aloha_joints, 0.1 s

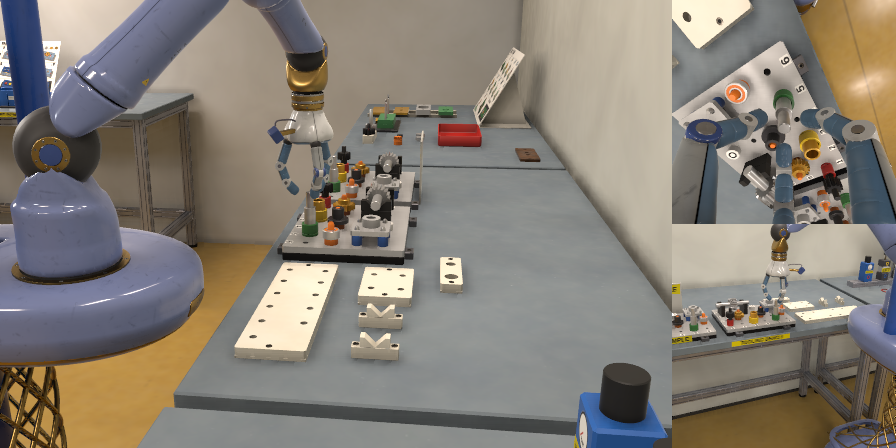R joints -19 41 52 98 -36 59 -37, 331 398 106, 0 2 -100, -50 86 1, 38, tips 0 -27 146, 24 14 147, -23 13 147. Torso joints 532. Base. Camera 574 -897 446, -14 94 -30, 99 15 -1
[-0.331, 0.715, 0.904, 1.708, -0.634, 1.027, -0.648, 0.27, 0.000, -0.027, 0.146, 0.024, 0.014, 0.147, -0.023, 0.013, 0.147, 0.532, 0.000, 0.000, 0.000]

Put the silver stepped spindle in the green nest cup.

[-0.314, 0.682, 0.928, 1.686, -0.600, 1.074, -0.673, 0.40, 0.000, -0.039, 0.146, 0.033, 0.019, 0.147, -0.033, 0.019, 0.147, 0.532, 0.000, 0.000, 0.000]
